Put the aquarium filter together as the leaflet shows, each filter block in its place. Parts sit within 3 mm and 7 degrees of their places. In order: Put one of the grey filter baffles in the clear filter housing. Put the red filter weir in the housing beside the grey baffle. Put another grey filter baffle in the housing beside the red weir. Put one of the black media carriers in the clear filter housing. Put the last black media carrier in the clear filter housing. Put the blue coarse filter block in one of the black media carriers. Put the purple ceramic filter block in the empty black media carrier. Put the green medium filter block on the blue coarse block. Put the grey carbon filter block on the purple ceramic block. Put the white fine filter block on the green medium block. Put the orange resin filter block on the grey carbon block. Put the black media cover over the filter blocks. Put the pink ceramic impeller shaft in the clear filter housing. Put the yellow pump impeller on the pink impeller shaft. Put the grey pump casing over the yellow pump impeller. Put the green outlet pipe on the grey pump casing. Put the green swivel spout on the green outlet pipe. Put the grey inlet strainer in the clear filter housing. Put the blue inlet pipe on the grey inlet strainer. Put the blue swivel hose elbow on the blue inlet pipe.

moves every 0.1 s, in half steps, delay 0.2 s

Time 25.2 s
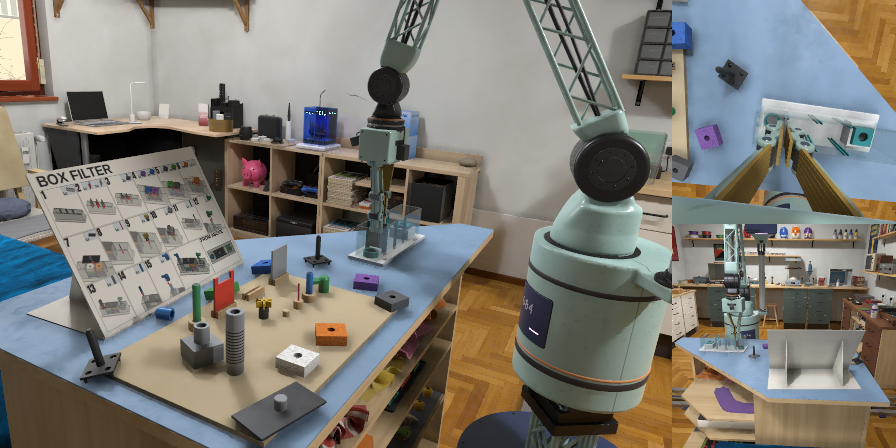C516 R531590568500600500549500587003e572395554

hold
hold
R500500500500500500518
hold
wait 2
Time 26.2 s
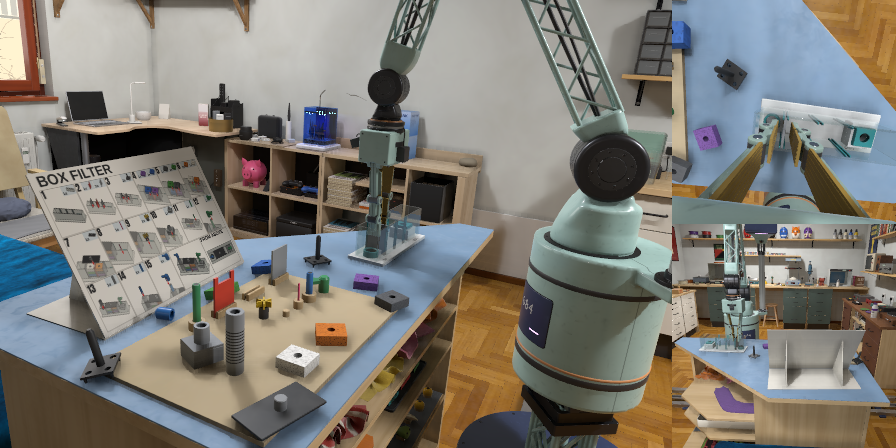C516 R531590568500600500549500587024e572395554

R500486500
R500468500
R500448500
R497442494500498500500
R479448475500488500500
R459460453500476498500
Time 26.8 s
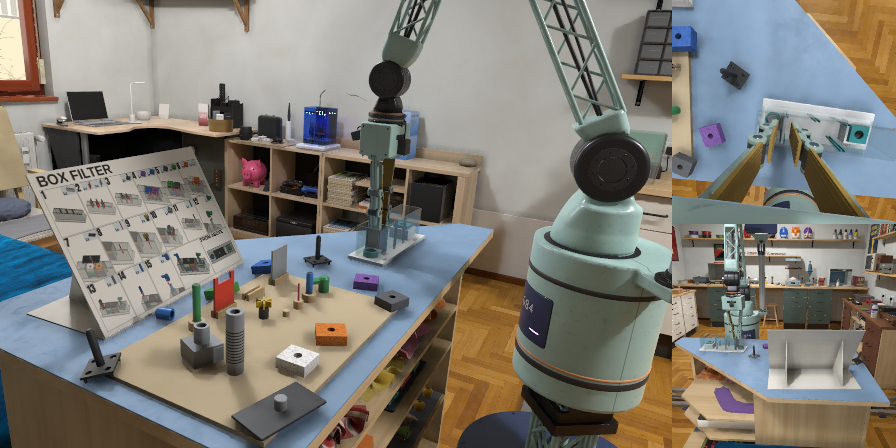C516 R531582568500600500549500587024e581390550

R440476432500466498500
R432484419500462498500
R429492414498460500500
R427498414498460500500
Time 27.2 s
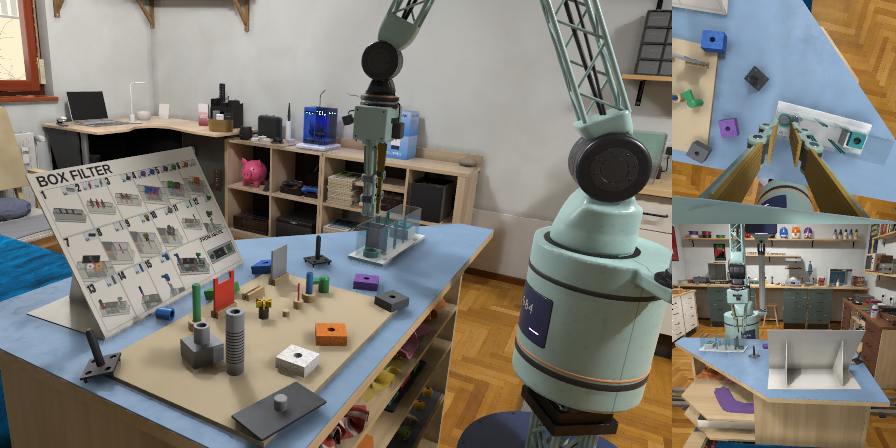C516 R523574557500600501533499595024e581389541

R431498415496458501500
R432498417496458503500
R432498419494460503500
R432500419494460503500
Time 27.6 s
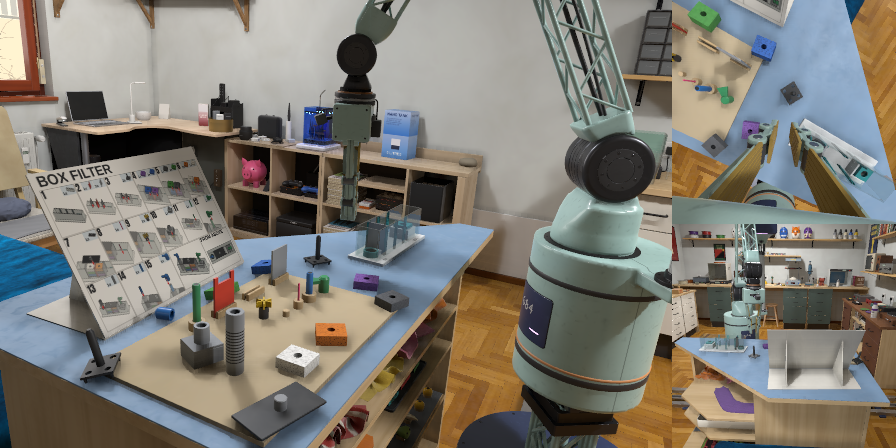C516 R508573540501600502504498600024e573392532

R434500421496460501500
R436498420496460501500
R432498421496460503500
R434498421494460503500
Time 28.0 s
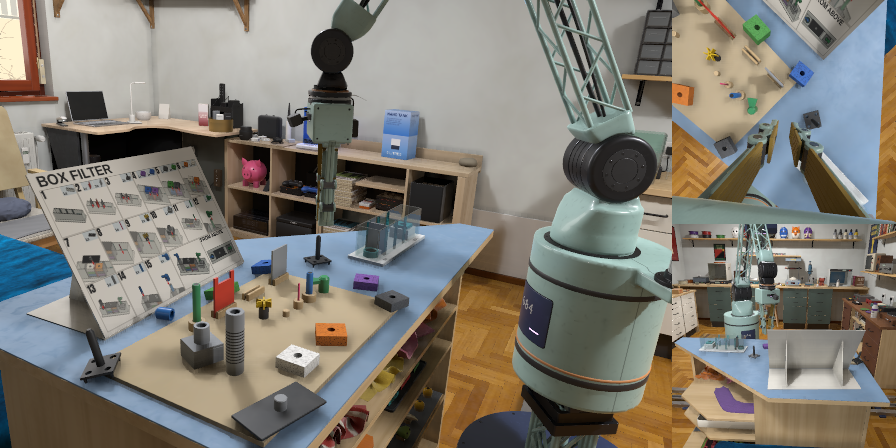C516 R495573524501600502476498597024e566396524

R432500419494458503500
R432498421496460503500
R432498419496460503500
R432498419496460503500
